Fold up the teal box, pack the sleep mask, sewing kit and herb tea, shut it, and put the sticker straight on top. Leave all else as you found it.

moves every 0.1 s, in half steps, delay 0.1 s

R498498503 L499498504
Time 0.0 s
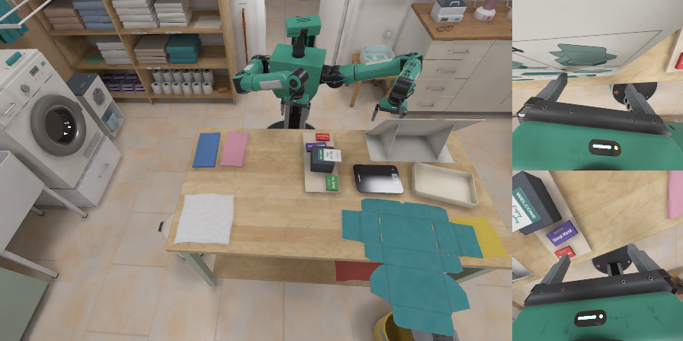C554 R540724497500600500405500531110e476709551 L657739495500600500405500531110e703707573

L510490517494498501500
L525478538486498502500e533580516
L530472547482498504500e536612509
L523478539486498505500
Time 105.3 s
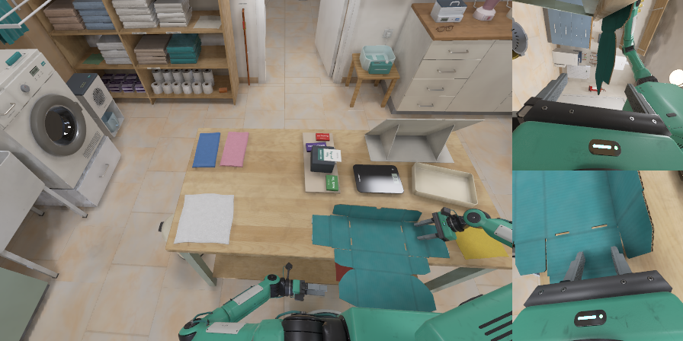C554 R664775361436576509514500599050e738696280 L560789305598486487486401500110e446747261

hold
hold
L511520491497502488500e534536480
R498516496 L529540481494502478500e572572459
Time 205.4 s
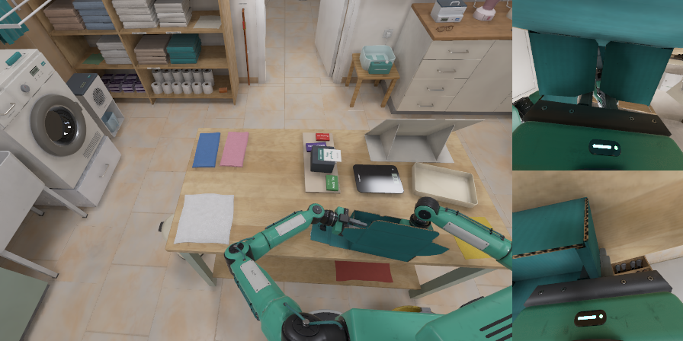C554 R647775345494594468597499476010e719722300 L605759360595514473528493596015e475738326

R500502497497502500500 L483492500493496502503
R500500497498502503500 L465476504488492506494
L444474509491494509500
R501500496497502500500 L432482512499498509500e451460492
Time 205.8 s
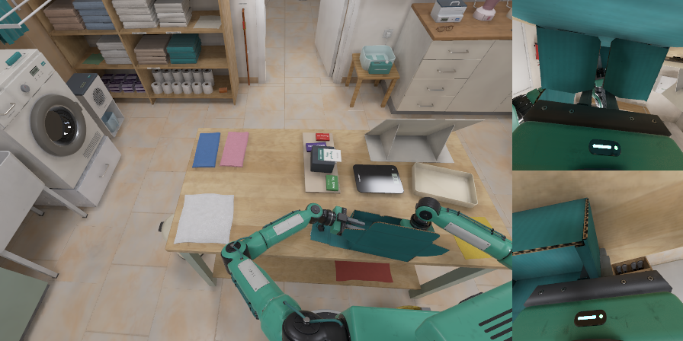C554 R647774346492595469597500476010e720722300 L601757361596516475525498597009e471735325

L427494516503500512500
L424498519504500515500
R500502497 L425502517505500521500
L425506517505500524491
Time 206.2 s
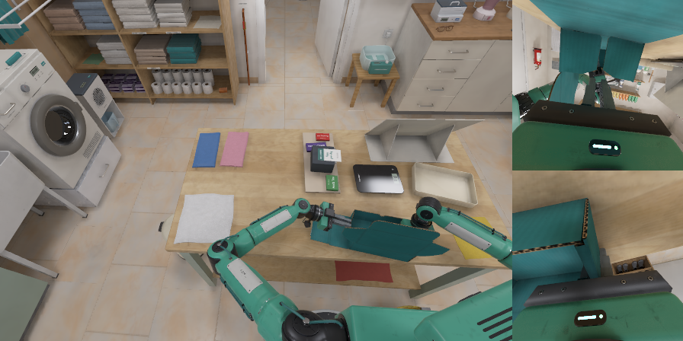C554 R648774346492595468597500475009e720722299 L584755365594526477524500597009e458724323

R500502497499500502500 L425506517507500525500
R500502497499500504500 L424508519506500526500e470448498
R500502497499500504500 L426510520507502527500e474450501
R500502497501500506500 L426516523509502529500e480456500
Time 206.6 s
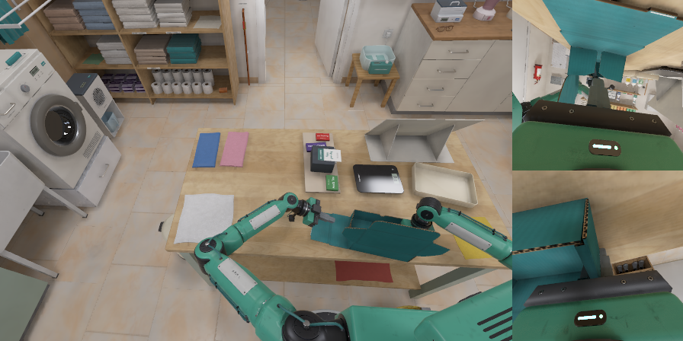C554 R648774346491595469597502475009e721722299 L568756370587544478524500597000e451713321

R502502497500500507500 L429524523508500530500
R502500497500500507500 L430526521508500530500
R500500497498500506500 L438534517506500529500
R500500497498500506500 L445540514506500526500
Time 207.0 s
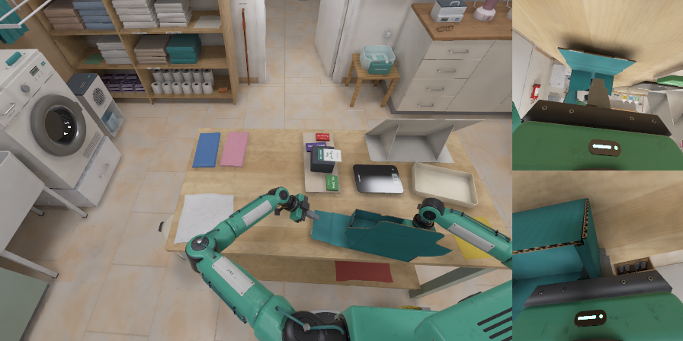C554 R648774345487595470597505476009e722722297 L553762375575563481525500597000e447706321

R500502497499500504500 L459556509506500522500
L474562506505500516500
L490544500503500510500
R500502497498500503500
